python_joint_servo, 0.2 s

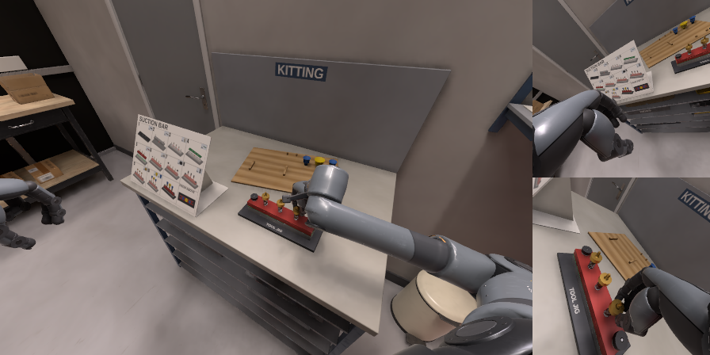R joints 12 63 -24 137 30 -86 64, 501 -249 952, 1 0 -100, 98 -19 1, 11, tips 10 32 122, 25 64 125, 6 55 121, -13 41 57. L joints 75 126 -60 142 105 -51 25, 450 297 1130, 0 0 -100, -96 29 0, 32, tips 17 -22 124, 26 -71 124, 6 -71 124, -13 -40 67. Torso joints 645. Base. Head -17 38. Camera 132 -29 1412, 75 -23 -62, -29 -96 0
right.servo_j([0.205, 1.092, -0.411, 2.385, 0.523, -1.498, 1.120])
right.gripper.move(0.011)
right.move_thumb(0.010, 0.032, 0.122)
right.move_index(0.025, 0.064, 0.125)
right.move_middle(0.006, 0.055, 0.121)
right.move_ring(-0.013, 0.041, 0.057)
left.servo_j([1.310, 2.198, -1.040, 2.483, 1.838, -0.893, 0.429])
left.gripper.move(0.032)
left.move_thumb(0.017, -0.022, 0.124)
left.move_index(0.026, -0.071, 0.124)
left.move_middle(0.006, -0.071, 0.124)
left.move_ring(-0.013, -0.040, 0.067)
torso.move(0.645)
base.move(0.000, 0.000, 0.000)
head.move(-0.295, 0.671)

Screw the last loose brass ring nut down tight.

right.servo_j([0.233, 1.080, -0.435, 2.381, 0.519, -1.518, 1.132])
right.gripper.move(0.000)
right.move_thumb(0.024, 0.052, 0.116)
right.move_index(0.024, 0.051, 0.121)
right.move_middle(0.006, 0.058, 0.122)
right.move_ring(-0.013, 0.042, 0.057)
left.servo_j([1.309, 2.204, -1.046, 2.481, 1.843, -0.888, 0.418])
left.move_ring(-0.013, -0.040, 0.066)
